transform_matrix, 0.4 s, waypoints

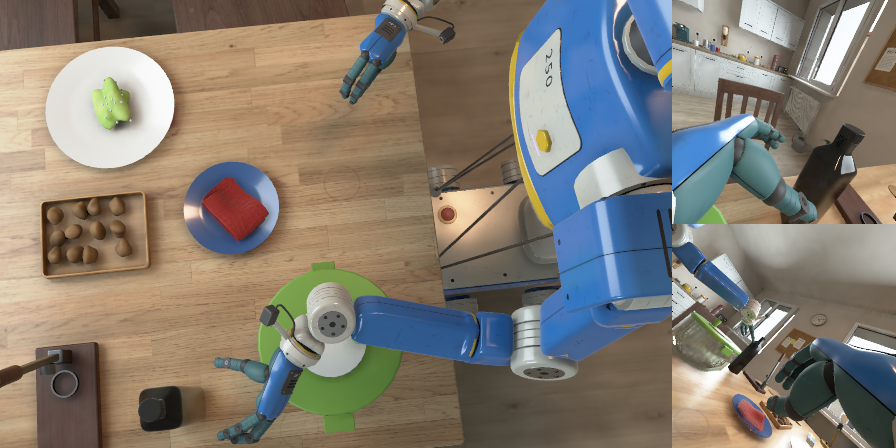R 346 -175 911, 52 56 -65, 44 48 76, 21, tips 15 28 125, 21 65 125, 4 64 125. L 607 320 967, 86 1 -50, 0 -100 -1, 93, tips 15 7 124, 21 -101 125, 4 -101 125. Base. Camera 433 320 2160, -2 -21 -98, -99 11 0
right matrix: -0.734 0.436 0.521 0.346 0.679 0.476 0.559 -0.175 -0.004 0.764 -0.645 0.911; gripper: 0.021; thumb: 0.015 0.028 0.125; index: 0.021 0.065 0.125; middle: 0.004 0.064 0.125
left matrix: 0.502 0.001 0.865 0.607 -0.008 -1.000 0.006 0.320 0.865 -0.009 -0.502 0.967; gripper: 0.093; thumb: 0.015 0.007 0.124; index: 0.021 -0.101 0.125; middle: 0.004 -0.101 0.125
base: 0.000 0.000 0.000

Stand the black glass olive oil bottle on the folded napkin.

right matrix: -0.736 0.431 0.522 0.346 0.677 0.475 0.562 -0.175 -0.006 0.767 -0.641 0.911; gripper: 0.023; middle: 0.004 0.065 0.125
left matrix: 0.505 0.006 0.863 0.609 -0.002 -1.000 0.008 0.324 0.863 -0.006 -0.505 0.965; gripper: 0.092; middle: 0.004 -0.100 0.125
